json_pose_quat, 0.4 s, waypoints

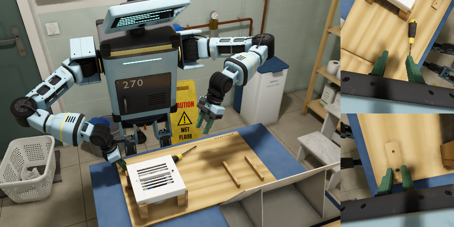R 349 -155 34, -3 34 -94, 100 7 -1, 19. L 389 190 196, 14 -39 -91, -94 -35 1, 40. Base. Camera 1322 -148 988, -79 17 -59, 24 97 -3
{"right": {"position": [0.349, -0.155, 0.034], "rotation": [0.128, -0.673, -0.719, -0.115], "gripper": 0.019}, "left": {"position": [0.389, 0.190, 0.196], "rotation": [0.124, 0.803, -0.557, 0.173], "gripper": 0.040}, "base": [0.000, 0.000, 0.000]}

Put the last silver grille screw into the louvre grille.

{"right": {"rotation": [0.127, -0.673, -0.719, -0.116], "gripper": 0.016}}
